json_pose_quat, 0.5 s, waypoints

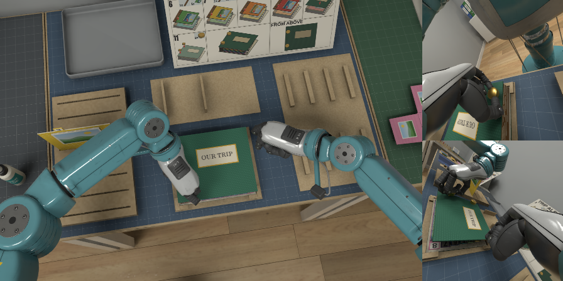R 525 -288 81, 14 32 -94, 61 72 33, 0, tips 21 44 80, 18 46 124, 6 43 74. L 462 -107 44, 0 0 -100, 83 56 0, 10, tips 17 -29 106, 18 -63 108, 6 -44 72. Base. Camera 275 -143 979, 29 -4 -95, -14 -99 0
{"right": {"position": [0.525, -0.288, 0.081], "rotation": [0.012, 0.333, 0.927, 0.175], "gripper": 0.000, "thumb": [0.021, 0.044, 0.080], "index": [0.018, 0.046, 0.124], "middle": [0.006, 0.043, 0.074]}, "left": {"position": [0.462, -0.107, 0.044], "rotation": [0.001, 0.472, 0.882, -0.001], "gripper": 0.010, "thumb": [0.017, -0.029, 0.106], "index": [0.018, -0.063, 0.108], "middle": [0.006, -0.044, 0.072]}, "base": [0.000, 0.000, 0.000]}

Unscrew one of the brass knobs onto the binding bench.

{"right": {"thumb": [0.021, 0.044, 0.081], "index": [0.017, 0.047, 0.125]}, "left": {"position": [0.462, -0.107, 0.045], "gripper": 0.000, "thumb": [0.018, -0.042, 0.101], "index": [0.020, -0.049, 0.101], "middle": [0.006, -0.044, 0.067]}}
